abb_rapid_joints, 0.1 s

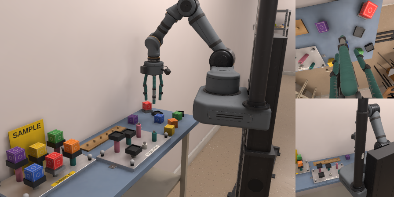R joints 86 -80 29 114 -11 43 -37, 406 -191 123, 0 0 -100, 33 -94 0, 70. Torso joints 793. Base. Camera 46 1133 543, 27 -92 -29, -96 -28 0
MoveAbsJ [86.1,-80.1,29.2,114.1,-10.6,42.7,-37.0], vmax, fine, tool0;
g_MoveTo 70.2;
Set_torso [793.4];
Set_base [0.0,0.0,0.0];

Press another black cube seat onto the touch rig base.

MoveAbsJ [90.2,-76.5,32.5,111.2,-11.5,41.9,-44.1], vmax, fine, tool0;
Set_base [0.0,0.1,0.0];
